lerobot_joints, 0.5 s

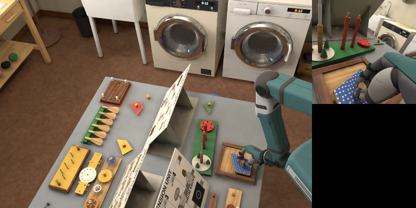R joints -17 96 113 -75 32, 383 110 861, 11 39 -91, 99 -15 6, 9, tips 15 35 124, 23 58 125, 6 59 125. Torso joints 951. Base. Camera -221 654 2218, 63 -18 -76, -39 -92 -10
{"j1.pos": -17.0, "j2.pos": 95.9, "j3.pos": 113.2, "j4.pos": -74.6, "j5.pos": 32.5, "grip.pos": 9, "thumb_x.pos": 15.4, "thumb_y.pos": 34.8, "thumb_z.pos": 124.1, "index_x.pos": 23.1, "index_y.pos": 58.2, "index_z.pos": 124.8, "middle_x.pos": 6.2, "middle_y.pos": 59.0, "middle_z.pos": 125.4, "t1.pos": 950.9, "forward.pos": 0.0, "left.pos": 0.0, "turn_left.pos": 0.0}

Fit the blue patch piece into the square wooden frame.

{"j1.pos": -17.4, "j2.pos": 97.8, "j3.pos": 111.2, "j4.pos": -74.5, "j5.pos": 32.5, "grip.pos": 0, "thumb_x.pos": 15.4, "thumb_y.pos": 38.6, "thumb_z.pos": 123.0, "index_x.pos": 22.9, "index_y.pos": 56.9, "index_z.pos": 124.3, "middle_x.pos": 6.1, "middle_y.pos": 56.7, "middle_z.pos": 124.6, "t1.pos": 950.9, "forward.pos": 0.0, "left.pos": 0.0, "turn_left.pos": 0.0}
